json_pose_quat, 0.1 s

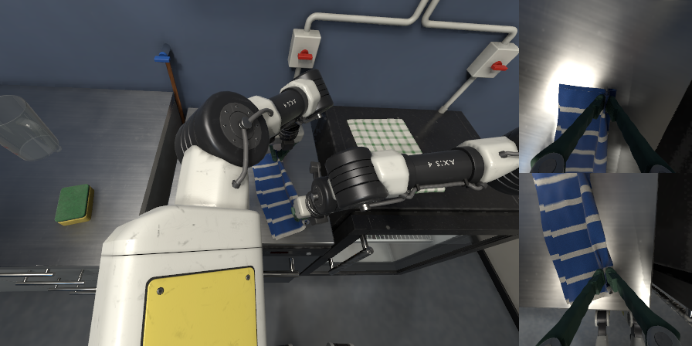R 528 78 859, 22 4 -97, 17 -98 0, 3. L 750 133 856, 14 3 -99, 17 -99 0, 3. Camera 258 252 1498, 54 -7 -84, -2 -100 7
{"right": {"position": [0.528, 0.078, 0.859], "rotation": [0.009, -0.990, -0.087, -0.113], "gripper": 0.003}, "left": {"position": [0.750, 0.133, 0.856], "rotation": [0.008, -0.994, -0.086, -0.072], "gripper": 0.003}}

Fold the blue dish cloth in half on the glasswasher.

{"right": {"position": [0.529, 0.075, 0.857], "gripper": 0.015}, "left": {"position": [0.751, 0.130, 0.855], "gripper": 0.015}}
